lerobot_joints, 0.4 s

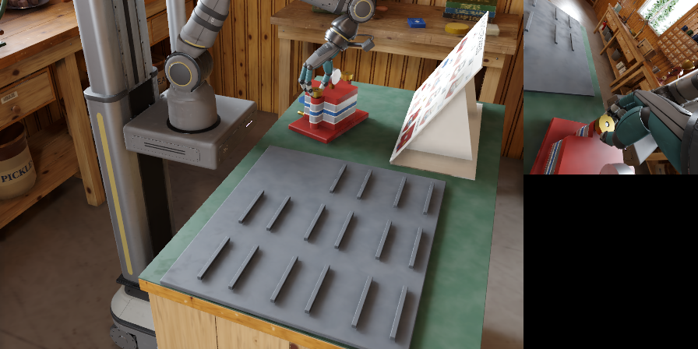R joints -4 20 16 90 -18 105 161, 394 45 123, 0 0 -100, -75 -66 0, 17, tips 7 25 103, 19 55 106, 3 53 105. Torso joints 490. Base. Camera 728 -1112 657, -32 77 -55, 92 38 -1
{"j1.pos": -3.8, "j2.pos": 20.4, "j3.pos": 16.3, "j4.pos": 90.2, "j5.pos": -18.4, "j6.pos": 105.1, "j7.pos": 160.6, "grip.pos": 21, "thumb_x.pos": 6.8, "thumb_y.pos": 24.5, "thumb_z.pos": 103.4, "index_x.pos": 18.8, "index_y.pos": 54.6, "index_z.pos": 105.9, "middle_x.pos": 2.6, "middle_y.pos": 53.3, "middle_z.pos": 105.2, "t1.pos": 489.8, "forward.pos": 0.0, "left.pos": 0.0, "turn_left.pos": 0.0}

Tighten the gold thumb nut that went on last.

{"j1.pos": -3.7, "j2.pos": 21.3, "j3.pos": 15.6, "j4.pos": 88.9, "j5.pos": -16.4, "j6.pos": 106.2, "j7.pos": 163.6, "grip.pos": 1, "thumb_x.pos": 20.9, "thumb_y.pos": 42.7, "thumb_z.pos": 97.0, "index_x.pos": 16.7, "index_y.pos": 38.1, "index_z.pos": 100.3, "middle_x.pos": 3.5, "middle_y.pos": 47.7, "middle_z.pos": 102.7, "t1.pos": 489.9, "forward.pos": 0.0, "left.pos": 0.0, "turn_left.pos": 0.0}
